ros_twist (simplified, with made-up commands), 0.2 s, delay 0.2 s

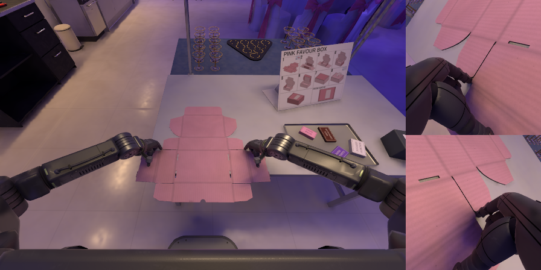R 473 -215 794, -9 -4 -100, 92 37 -10, 60, tips 13 -11 103, 13 88 104, 5 36 63, -9 34 55, -18 33 51. L 476 212 794, -9 4 -100, -92 37 10, 59, tips 13 11 103, 13 -86 105, 5 -36 63, -8 -34 55, -18 -32 50. Base. Head 0 53. Camera 120 -1 1415, 60 0 -80, 0 -100 0

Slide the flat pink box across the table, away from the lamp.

right_twist: {linear: {x: -0.002, y: 0.000, z: 0.001}, angular: {x: 0.00, y: 0.00, z: 0.00}}
right_gripper: {position: 0.061}
right_thumb: {thumb_x: 0.000, thumb_y: 0.000, thumb_z: 0.000}
right_index: {index_x: 0.000, index_y: 0.000, index_z: 0.000}
right_middle: {middle_x: 0.000, middle_y: 0.000, middle_z: 0.000}
right_ring: {ring_x: 0.000, ring_y: 0.000, ring_z: 0.000}
right_little: {little_x: 0.000, little_y: 0.000, little_z: 0.000}
left_twist: {linear: {x: -0.002, y: 0.000, z: 0.001}, angular: {x: 0.00, y: 0.00, z: 0.00}}
left_gripper: {position: 0.058}
left_thumb: {thumb_x: 0.000, thumb_y: 0.000, thumb_z: 0.000}
left_index: {index_x: 0.000, index_y: -0.012, index_z: -0.004}
left_middle: {middle_x: 0.000, middle_y: 0.000, middle_z: 0.000}
left_ring: {ring_x: 0.000, ring_y: 0.000, ring_z: 0.000}
left_little: {little_x: 0.000, little_y: 0.000, little_z: 0.000}
cmd_vel: {linear: {x: 0.000, y: 0.000}, angular: {z: 0.00}}
head: {pan: 0.00, tilt: 0.00}
